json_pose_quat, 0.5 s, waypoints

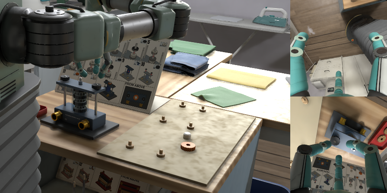R 496 -188 1053, 0 0 -100, 46 89 0, 41, tips 0 -28 146, 25 14 147, -24 15 147. L 360 275 1176, 0 0 -100, 0 -100 0, 142, tips 0 82 147, 71 -41 147, -71 -41 147. Base. Camera -762 -519 1429, 94 12 -33, 15 -99 7
{"right": {"position": [0.496, -0.188, 1.053], "rotation": [0.002, 0.236, 0.972, -0.001], "gripper": 0.041, "thumb": [0.000, -0.028, 0.146], "index": [0.025, 0.014, 0.147], "middle": [-0.024, 0.015, 0.147]}, "left": {"position": [0.360, 0.275, 1.176], "rotation": [0.000, 1.000, 0.000, -0.001], "gripper": 0.142, "thumb": [0.000, 0.082, 0.147], "index": [0.071, -0.041, 0.147], "middle": [-0.071, -0.041, 0.147]}, "base": [0.000, 0.000, 0.000]}

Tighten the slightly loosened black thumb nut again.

{"right": {"position": [0.510, -0.153, 1.054], "rotation": [0.001, -0.098, 0.995, -0.001], "middle": [-0.024, 0.015, 0.146]}, "left": {"rotation": [0.001, 1.000, 0.000, -0.001]}}
